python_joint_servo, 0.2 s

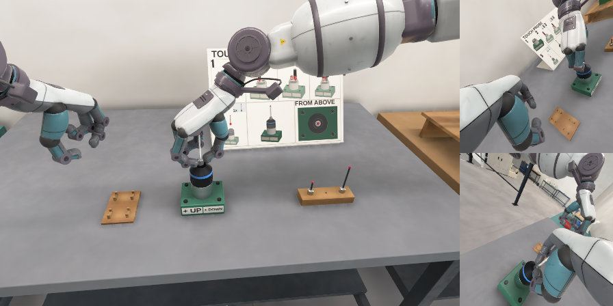R joints 116 27 -107 84 -56 43 133, 758 57 969, 0 5 -100, 6 100 5, 3, tips 23 41 133, 27 72 136, 9 56 79. L joints 91 49 -61 83 86 -64 -20, 839 269 1015, 0 0 -100, -68 73 0, 13, tips 24 -35 133, 26 -82 136, 9 -55 93. Torso joints 481. Camera 298 224 1343, 72 -38 -58, -46 -89 1
right.servo_j([2.021, 0.477, -1.871, 1.462, -0.985, 0.748, 2.321])
right.gripper.move(0.003)
right.move_thumb(0.023, 0.041, 0.133)
right.move_index(0.027, 0.072, 0.136)
right.move_middle(0.009, 0.056, 0.079)
left.servo_j([1.580, 0.856, -1.072, 1.454, 1.501, -1.121, -0.342])
left.gripper.move(0.013)
left.move_thumb(0.024, -0.035, 0.133)
left.move_index(0.026, -0.082, 0.136)
left.move_middle(0.009, -0.055, 0.093)
torso.move(0.481)

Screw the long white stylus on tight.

right.servo_j([1.964, 0.434, -1.789, 1.355, -0.915, 0.940, 2.059])
right.move_thumb(0.023, 0.040, 0.132)
right.move_index(0.027, 0.073, 0.135)
left.servo_j([1.580, 0.855, -1.071, 1.452, 1.502, -1.121, -0.343])
left.move_thumb(0.024, -0.034, 0.134)
left.move_middle(0.008, -0.055, 0.093)
